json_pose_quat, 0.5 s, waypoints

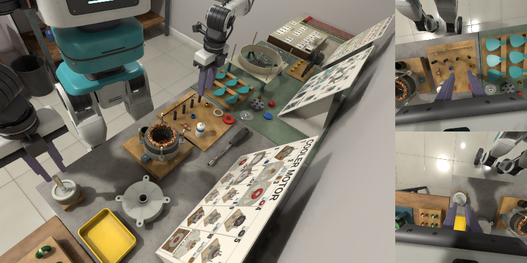R 434 -304 141, 0 1 -100, -17 99 1, 25. L 368 233 120, 0 0 -100, -20 98 0, 40. Base. Camera 815 -254 654, -43 48 -76, 62 77 13
{"right": {"position": [0.434, -0.304, 0.141], "rotation": [0.002, -0.086, 0.996, 0.004], "gripper": 0.025}, "left": {"position": [0.368, 0.233, 0.120], "rotation": [0.001, -0.100, 0.995, 0.002], "gripper": 0.040}, "base": [0.000, 0.000, 0.000]}

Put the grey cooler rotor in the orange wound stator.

{"right": {"position": [0.434, -0.310, 0.134], "rotation": [0.001, -0.085, 0.996, 0.000]}}
